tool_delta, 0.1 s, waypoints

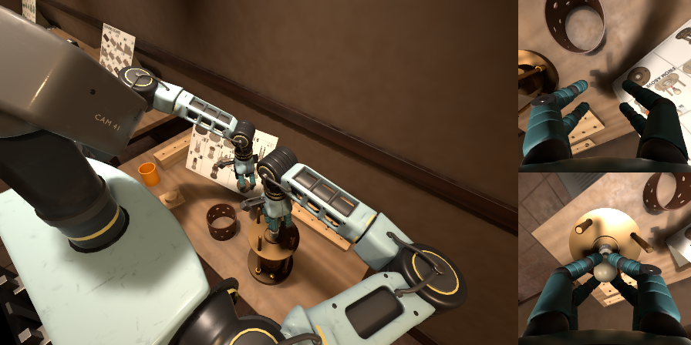R 59 575 359, 6 100 2, -32 0 95, 5, tips 19 -10 130, 19 11 130, -19 15 130, -19 -13 130. L -39 662 582, -1 100 2, -29 -2 96, 45, tips 19 31 131, 19 -30 131, -19 -31 131, -19 31 131. Base. Camera 857, 2 72 69, 100 -2 0

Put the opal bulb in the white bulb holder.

R501500501499502500495t499501500i500497499m500496499r500506498 L500500500502500500501t500499500i500500500m500501500r500500500 B500500500
